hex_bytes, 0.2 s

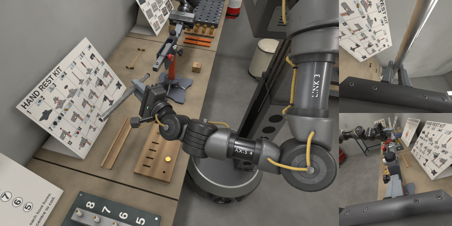R 31 507 845, -30 42 -85, -94 0 33, 0. L -107 480 515, -62 -1 78, 26 -95 19, 15. Base. Camera 771, 1 77 64, 100 -1 0

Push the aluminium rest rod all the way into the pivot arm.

800800800800800800FFC7A276B7EE80281D631FFF800800800
